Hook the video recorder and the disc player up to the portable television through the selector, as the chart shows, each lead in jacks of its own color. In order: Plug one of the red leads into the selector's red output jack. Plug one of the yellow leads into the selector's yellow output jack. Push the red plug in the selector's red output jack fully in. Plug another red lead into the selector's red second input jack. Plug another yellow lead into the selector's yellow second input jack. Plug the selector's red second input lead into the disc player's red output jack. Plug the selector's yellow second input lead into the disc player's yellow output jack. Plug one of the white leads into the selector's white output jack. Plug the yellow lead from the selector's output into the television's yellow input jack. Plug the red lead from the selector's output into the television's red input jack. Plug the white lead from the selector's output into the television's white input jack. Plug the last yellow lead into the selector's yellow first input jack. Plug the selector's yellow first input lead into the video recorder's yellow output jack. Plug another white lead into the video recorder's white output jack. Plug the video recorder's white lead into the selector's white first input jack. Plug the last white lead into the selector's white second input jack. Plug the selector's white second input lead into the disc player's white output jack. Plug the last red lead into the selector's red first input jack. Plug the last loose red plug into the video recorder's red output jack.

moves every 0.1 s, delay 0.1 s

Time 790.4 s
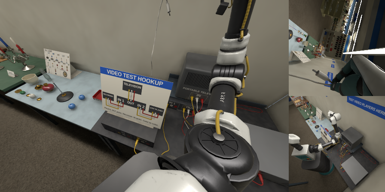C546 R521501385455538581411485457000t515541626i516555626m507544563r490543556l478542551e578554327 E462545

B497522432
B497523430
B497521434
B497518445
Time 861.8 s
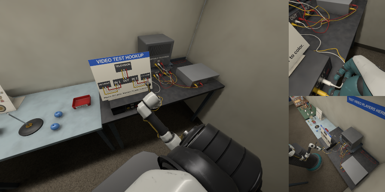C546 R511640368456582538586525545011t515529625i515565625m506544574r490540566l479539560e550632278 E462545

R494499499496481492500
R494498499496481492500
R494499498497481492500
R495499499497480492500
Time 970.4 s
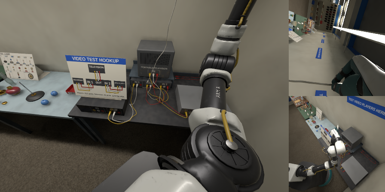C546 R532484394457530585412466467000t513542624i517552626m506545565r490542558l478541553e567548335 E462545

R474498502500496500500 B498497481
R472498502500496500500 B498497480
R472498501500496500500 B498496480
R470498501500496500500 B498496479
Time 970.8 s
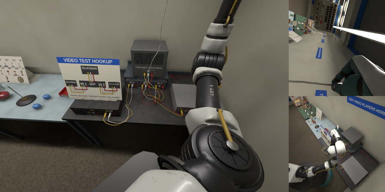C546 R522484396453530583414465463000t513542624i517552626m506545565r490542558l478541553e560548338 E462545

R470498501501496500500 B498496479
R469498500501495500500 B497496478
R467498499500495500500 B497496477
R468498498500495500500 B497496476
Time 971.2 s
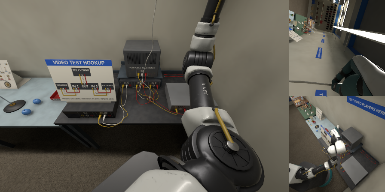C546 R510484397448529580416466458000t513542624i517552626m506545565r490542558l478541553e551548340 E462545

R467498498500495500500 B497496475
R465498498500495500500 B497496475
R465498497500495500500 B497496475
R464498496500495500500 B497496475
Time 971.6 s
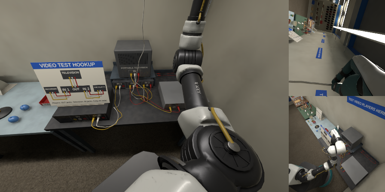C546 R497484397442530576419466452000t513542624i517552626m506545565r490542558l478541553e541547342 E462545

R464498496500495500500 B497495474
R465498495501495500500 B497495474
R464498495501495500500 B497495474
R464498494500494500500 B497496473
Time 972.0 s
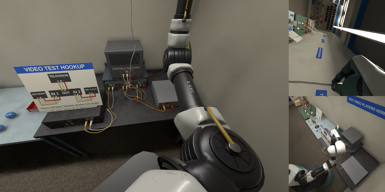C546 R483484396437530572423466447000t513542624i517552626m506545565r490542558l478541553e530546343 E462545

R463497492500494500500 B497496473
R463498492500495500500 B497496473
R464498491501495500500 B497495474
R464498491500495500500 B497495473
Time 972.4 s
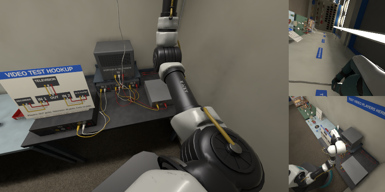C546 R468484394432530567427466441000t513542624i517552626m506545565r490542558l478541553e520544341 E462545

R465498491500494501500 B497495473
R465498490500494501500 B497496474
R465498489501495500500 B497496474
R465498488501495500500 B497496474
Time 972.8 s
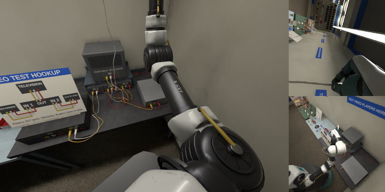C546 R454484391427530561432465435000t513542624i517552626m506545565r490542558l478541553e511543339 E462545

R466498487500495500500 B497495475
R467498488500495500500 B497495475
R469498488500495500500 B497496475
R469498488500495500500 B497496476
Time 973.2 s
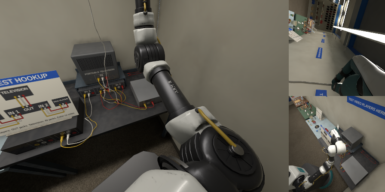C546 R440484387423530556437466431000t513542624i517552626m506545565r490542558l478541553e503541337 E462545

R469498486500495500500 B497496477
R470498486500496500500 B497496477
R473498487500496500500 B497496478
R473498486501496500500 B497496479
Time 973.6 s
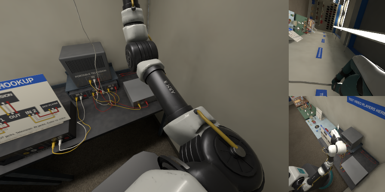C546 R428484382419530551441466427000t513542624i517552626m506545565r490542558l478541553e496538333 E462545

R474499486501496500500 B498496479
R476499487500496500500 B498497480
R476498487500496500500 B498497481
R477498487500496500500 B498497482
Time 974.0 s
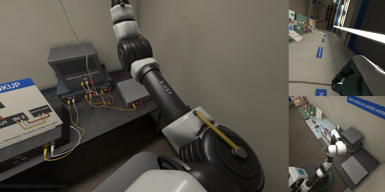C546 R417484378416530546445466423000t513542624i517552626m506545565r490542558l478541553e491535330 E462545

R479498486500496500500 B498497483
R481498488500497501500 B498497484
R482498488500497501500 B498497485
R483498488500497500500 B498498485
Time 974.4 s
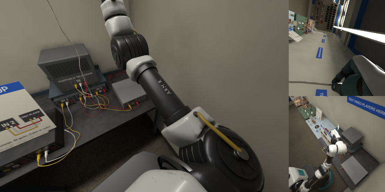C546 R409484373414530542450466421000t513542624i517552626m506545565r490542558l478541553e488532326 E462545

R484498489 B498498487
R485498489501498500500 B499498488
R487499490500498500500 B499498489
R489499492500498500500 B499498490
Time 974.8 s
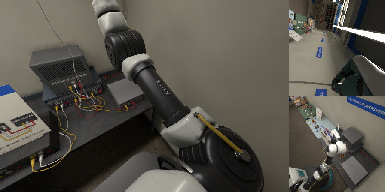C546 R402484370413530539452466419000t513542624i517552626m506545565r490542558l478541553e485529324 E462545

R490498492500498500500 B499498492
R492498492 B499499493
R493498493500499500500 B499499494
R493499493500499500500 B499499495
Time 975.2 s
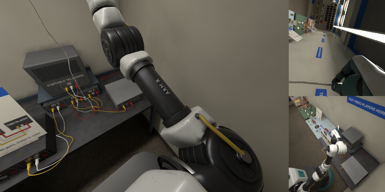C546 R398484367412530536455466418000t513542624i517552626m506545565r490542558l478541553e484526322 E462545

R496498494 B500499496
R498499496 B500500497
hold
hold
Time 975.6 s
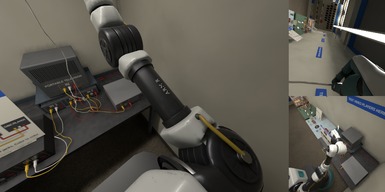C546 R396484366411530535455466417000t513542624i517552626m506545565r490542558l478541553e484526321 E462545

hold
hold
hold
hold
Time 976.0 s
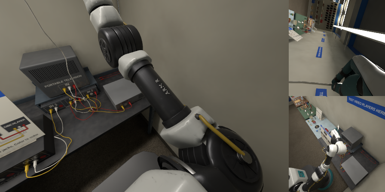C546 R396484366411530536455466417000t513542624i517552626m506545565r490542558l478541553e484526321 E462545

hold
hold
E507495
R500498497 E527479
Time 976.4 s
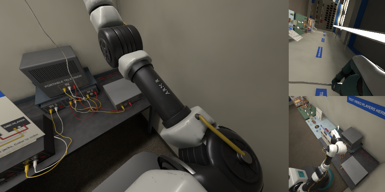C546 R396484366411530536455465417000t513542624i517552626m506545565r490542558l478541553e484526321 E462545

E553459
E567448
E560454
hold
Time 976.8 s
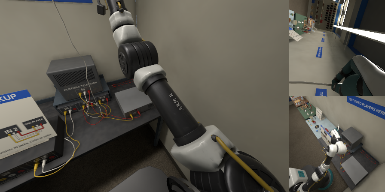C539 R419486379418530549443465426000t513542624i517552626m506545565r490542558l478541553e498528321 E471538

hold
hold
hold
hold
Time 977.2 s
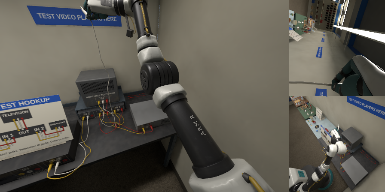C534 R439488388425530559433465434000t513542624i517552626m506545565r490542558l478541553e510530320 E478532

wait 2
R502498501499501501500
R506497504499502503500
R510496508498503504500
R512496510497504505500
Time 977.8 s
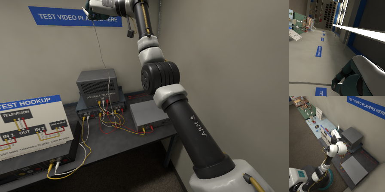C534 R441488389426529560433464435000t513542624i517552626m506545565r490542558l478541553e511531320 E479532

R513494512497505506500
R513494514497505507500
R514493514497505507500
R514494514497505506500
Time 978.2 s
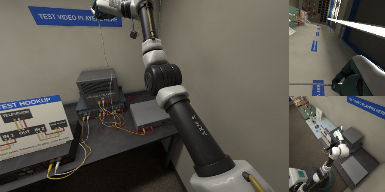C534 R446486395427526564433456441000t513542624i517552626m506545565r490542558l478541553e514532321 E479532

R515496514497505506500
R516496514497505506500
R516497514498506506500
R516497514498506505500
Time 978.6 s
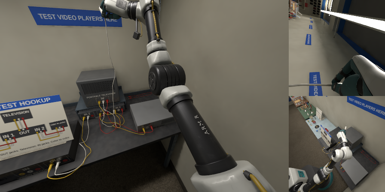C534 R452485401429523567433447448000t513542624i517552626m506545565r490542558l478541553e517533323 E479532

R515499514498506505500
R514499513498505505500
R514500514498505506500
R514500515498506506500
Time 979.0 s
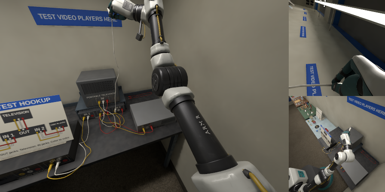C534 R459485408433520572433441455000t513542624i517552626m506545565r490542558l478541553e520535324 E479532

R515500515497506506500
R515500514498506505500
R515500513498506505500
R515501513498506506500
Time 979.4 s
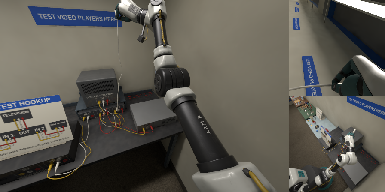C534 R465485415438518576435434462000t513542624i517552626m506545565r490542558l478541553e522536325 E479532

R515501513498506506500
R516501512498505506500
R516502512498505506500
R516503511498506506500
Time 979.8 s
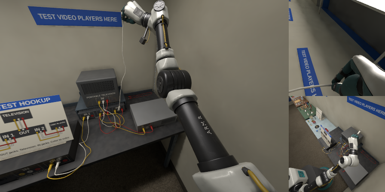C534 R472486421442515580438428469000t513542624i517552626m506545565r490542558l478541553e524538326 E479532

R514505511498506507500
R513507510498505508500
R512511509497503509500
R510515507496501509500
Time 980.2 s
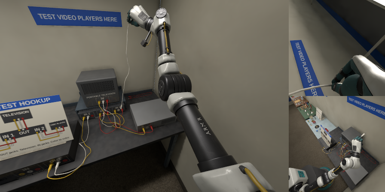C534 R478488427447513584443421476000t513542624i517552626m506545565r490542558l478541553e526543327 E479532

R509518502496498508500
R508518496496495507500
R508516489497493504500
R508513484498492502500
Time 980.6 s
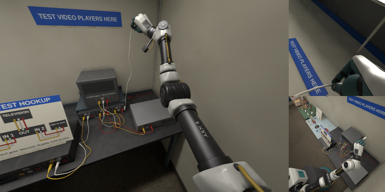C534 R482495429444511582453414480000t513542624i517552626m506545565r490542558l478541553e529553329 E479532

R507511481499492500500
R506511479499492499500
R506509479499492498500l501499501
R507509479500492497500
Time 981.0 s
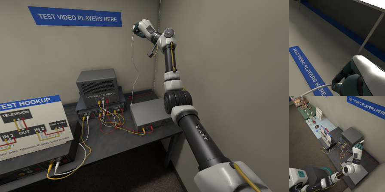C534 R485502422435513575456413476000t513542624i517552626m506545565r490542558l478541553e535564329 E479532

R507509479500492497500
R506510479500493496500
R506510478500494495500
R506509478500494495500
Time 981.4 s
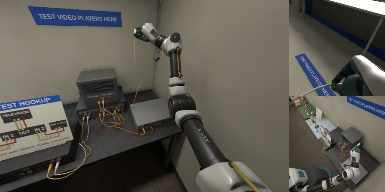C534 R488506415429516569455415473000t513542624i517552626m506545565r490543558l479540553e539569329 E479532

R506509480500494495500
R506509481500494495500
R506510481500495494500l500501499
R506511481499495494500
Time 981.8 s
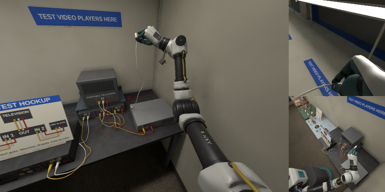C534 R490510407425521563451418469000t513542624i517552626m506545565r490543558l479540553e545573328 E479532

R505511482500495493500
R504511482500495493500
R504511482500496493500
R503511483499496494500
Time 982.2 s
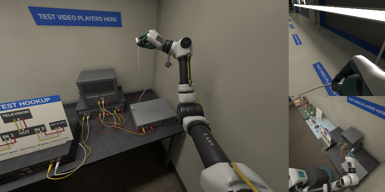C534 R493516400424528558446423466000t513542624i517552626m506545565r490543558l478541552e550576327 E479532

R502507488
hold
hold
hold
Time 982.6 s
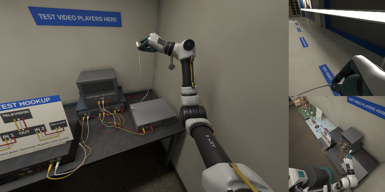C534 R494519396423532555443425465000t513542624i517552626m506545565r490543558l478541552e553578326 E479532

hold
R499498498500500499500
R500498496
R500497496
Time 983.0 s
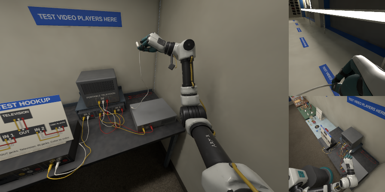C534 R494519396423533555443426465000t513542624i517552626m506545565r490543558l478541552e553578326 E479532

hold
hold
hold
hold
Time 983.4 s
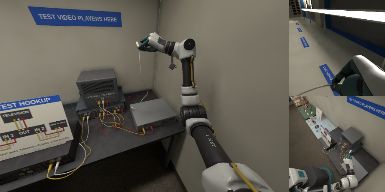C534 R494519396423533555443426465000t513542624i517552626m506545565r490543558l478541552e553578326 E479532

R501504491500498498500
R503510485500497495500
R504514481500496493500
R504513481499497492500
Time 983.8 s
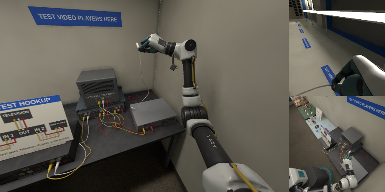C534 R495522393423535554442427464000t513542624i517552626m506545565r490543558l478541552e555579325 E479532

R504513481499497492500
R503513483499497492500
R503514483499496492500
R503513483499497493500
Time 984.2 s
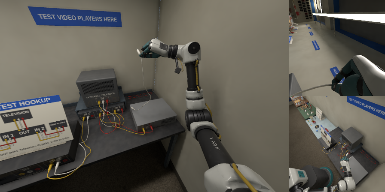C534 R497528386425544550436434462000t513542624i517552626m506545565r490543558l478541552e559582324 E479532

R503511485499497494500
R502510487499498494500
R501506489499498495500
R501504491500499496500
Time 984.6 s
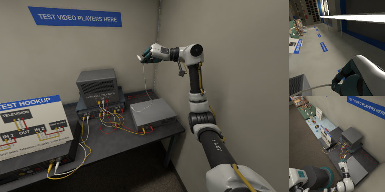C534 R498534381428551547431439461000t513542624i517552626m506545565r490543558l478541552e563584322 E479532

R500502495500499498500
R500500497
hold
hold
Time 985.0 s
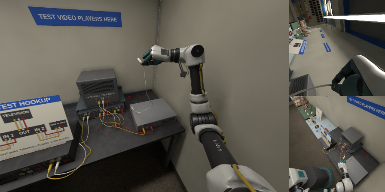C534 R499535379429553546430441460000t513542624i517552626m506545565r490543558l478541552e564584322 E479532

hold
hold
R500502494500499498500
R502507490500499496500
R504512485500498493500
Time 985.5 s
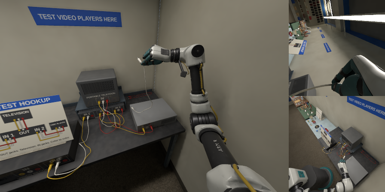C534 R499536378429554545430442460000t513542624i517552626m506545565r490543558l478541552e564584322 E479532

R505515483499497491500
R505517480499497490500
R505519478499497490500
R505519478499497489500
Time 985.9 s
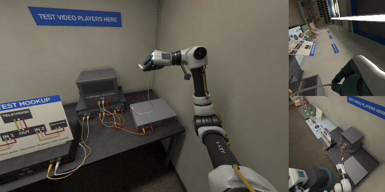C534 R501543372434562543425449458000t513542624i517552626m506545565r490543558l478541552e568586320 E479532

R504520479499497489500
R504520479498496489500
R505521479498496489500
R506521479498497489500
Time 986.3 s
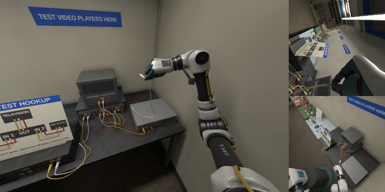C534 R504552364442572539420460455000t513542624i517552626m506545565r490543558l478541552e573588317 E479532

R507522480498497488500
R506522481498497488500
R506522483498497489500
R506523484498498490500
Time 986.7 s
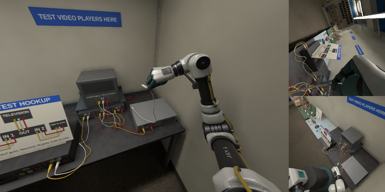C534 R507561357453581535417472453000t513542624i517552626m506545565r490543558l478541552e577589314 E479532

R507524486497498490500
R507525487497499490500
R508525489497499490500
R509525490497499490500
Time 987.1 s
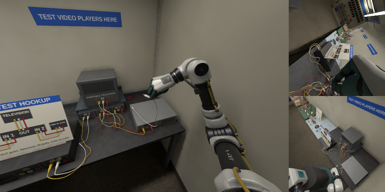C534 R510572351463588531415482451000t513542624i517552626m506545565r490543558l478541552e580592311 E479532

R509525491496500490500
R509526493496500491500
R510526495496501491500
R512526497496502492500
